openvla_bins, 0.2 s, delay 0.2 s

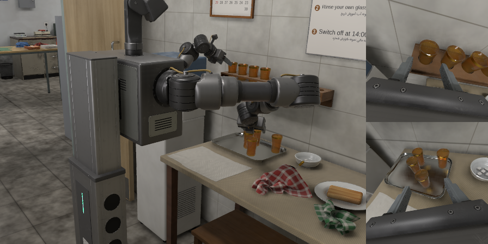R 319 32 1612, 31 33 89, 92 13 -36, 76. L 231 -323 1963, 65 35 68, 63 25 -73, 62. Base. Camera 689, 2 -95 -31

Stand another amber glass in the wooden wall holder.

125 135 146 127 146 134 169 128 128 128 128 128 128 144 128 128 128
